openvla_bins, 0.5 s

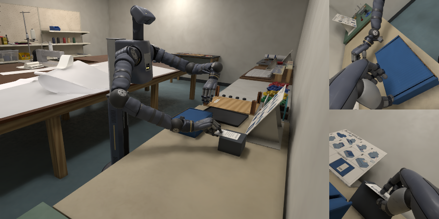R 276 119 1095, 78 61 17, 63 -72 -29, 3, tips 15 33 124, 16 59 127, 6 43 75, -10 40 66, -21 39 60. L 262 -61 1350, -3 94 33, 52 -27 81, 39, tips 15 -20 124, 21 -74 125, 4 -74 125, -13 -75 122, -27 -77 109. Base. Camera 1347, 3 -94 -34

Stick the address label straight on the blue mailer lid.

128 128 128 128 128 128 1 128 134 128 127 131 127 128 128 128 128 128 128 128 128 128 128 128 128 128 128 128 105 128 128 128 128 128 128 128 128 128 128 128 128 128 128 128 128 128 128
